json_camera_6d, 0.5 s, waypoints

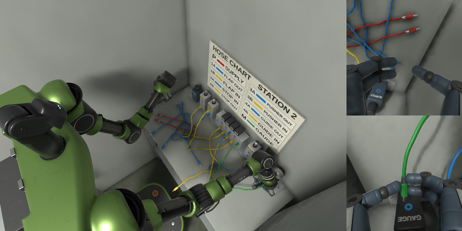R 462 367 1144, 11 52 85, -49 -71 50, 7, tips 0 -13 128, 12 11 130, -12 11 130. L -61 -111 1383, 10 52 85, -74 -53 41, 24, tips 0 21 130, 12 -20 131, -12 -20 131. Base. Camera 1277, -10 -52 -85
{"right": {"position": [0.462, 0.367, 1.144], "rotation": [-0.863, 0.472, -0.180, -0.494, -0.713, 0.498], "gripper": 0.007, "thumb": [0.000, -0.013, 0.128], "index": [0.012, 0.011, 0.130], "middle": [-0.012, 0.011, 0.130]}, "left": {"position": [-0.061, -0.111, 1.383], "rotation": [-0.665, 0.668, -0.334, -0.740, -0.530, 0.414], "gripper": 0.024, "thumb": [0.000, 0.021, 0.130], "index": [0.012, -0.020, 0.131], "middle": [-0.012, -0.020, 0.131]}, "base": [0.000, 0.000, 0.000]}

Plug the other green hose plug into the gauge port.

{"right": {"position": [0.471, 0.365, 1.153], "rotation": [-0.813, 0.536, -0.225, -0.572, -0.665, 0.480], "gripper": 0.000, "thumb": [0.000, -0.008, 0.125], "index": [0.012, 0.007, 0.128], "middle": [-0.012, 0.007, 0.128]}, "left": {"position": [-0.061, -0.111, 1.383], "rotation": [-0.665, 0.668, -0.334, -0.740, -0.530, 0.415], "gripper": 0.024, "thumb": [0.000, 0.021, 0.129], "index": [0.012, -0.019, 0.131], "middle": [-0.012, -0.020, 0.131]}, "base": [0.000, 0.000, 0.000]}
